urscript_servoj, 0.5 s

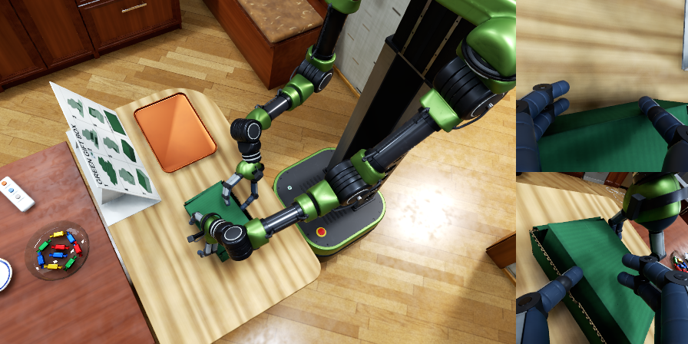R joints -15 0 98 39 -79 15, 569 21 123, 73 48 -48, 68 -47 56, 43, tips 0 -32 145, 12 32 146, -12 25 145. L joints -5 34 49 58 -72 69, 719 44 73, 32 -27 -91, -11 -96 24, 82, tips 0 52 145, 12 -46 146, -12 -47 146. Torso joints 638. Base. Camera 848 448 1319, -30 -36 -88, -85 53 7
servoj([-0.2658, 0.0074, 1.7185, 0.6785, -1.3843, 0.2586]) # right
rq_move(168) # right
set_thumb([0.000, -0.032, 0.145]) # right
set_index([0.012, 0.032, 0.146]) # right
set_middle([-0.012, 0.025, 0.145]) # right
servoj([-0.0854, 0.5928, 0.8523, 1.0097, -1.2554, 1.2039]) # left
rq_move(90) # left
set_thumb([0.000, 0.052, 0.145]) # left
set_index([0.012, -0.046, 0.146]) # left
set_middle([-0.012, -0.047, 0.146]) # left
set_torso([0.638])
set_base([0.000, 0.000, 0.0000])

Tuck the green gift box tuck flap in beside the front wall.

servoj([-0.2629, 0.0199, 1.6841, 0.6954, -1.4677, 0.3223]) # right
rq_move(155) # right
set_thumb([0.000, -0.034, 0.145]) # right
set_middle([-0.012, 0.032, 0.146]) # right
servoj([-0.0858, 0.5857, 0.8601, 1.0119, -1.2551, 1.1994]) # left
rq_move(95) # left
set_thumb([0.000, 0.049, 0.146]) # left
set_base([0.000, 0.000, 0.0001])
